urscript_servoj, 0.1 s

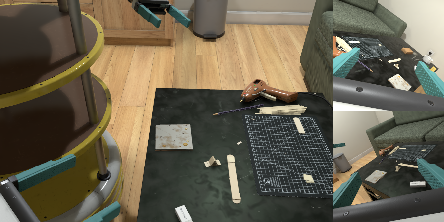R joints 30 94 10 63 47 78 32, 579 -63 202, -6 99 -16, 99 4 -12, 110. L joints 115 82 8 104 62 70 4, 219 450 217, 98 -10 -17, -6 -96 26, 110. Camera 916 -197 618, -59 53 -61, 67 74 0
servoj([0.5205, 1.6453, 0.1766, 1.1020, 0.8255, 1.3596, 0.5579]) # right
rq_move(0) # right
servoj([2.0150, 1.4283, 0.1450, 1.8237, 1.0847, 1.2145, 0.0750]) # left
rq_move(0) # left

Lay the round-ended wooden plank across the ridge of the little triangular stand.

servoj([0.5202, 1.6454, 0.1762, 1.1018, 0.8254, 1.3596, 0.5591]) # right
servoj([1.9793, 1.4201, 0.1604, 1.8522, 1.1086, 1.1516, 0.0343]) # left
rq_move(93) # left
